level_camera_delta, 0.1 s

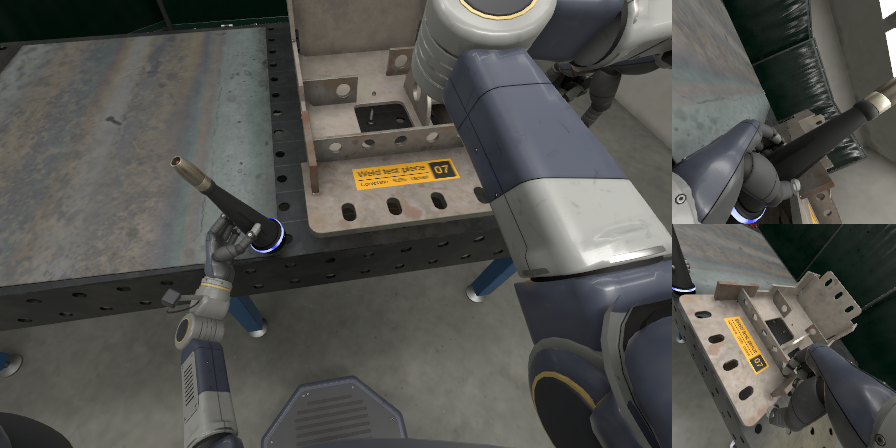R 344 306 405, 4 100 1, -58 1 81, 34, tips 15 13 124, 15 81 125, 7 43 74, -10 40 66, -22 39 59. L -184 524 358, 73 -30 62, 63 -5 -77, 43, tips 15 -17 124, 20 -74 125, 4 -76 125, -12 -79 121, -27 -79 109. Head -9 56. Camera 642, 0 83 55, 100 0 0

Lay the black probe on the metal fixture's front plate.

R541505506500506501499t500501500i500500500m500500500r500500500l500500500 L500500500500500499485t502456483i500525492m501514496r500505499l500504500
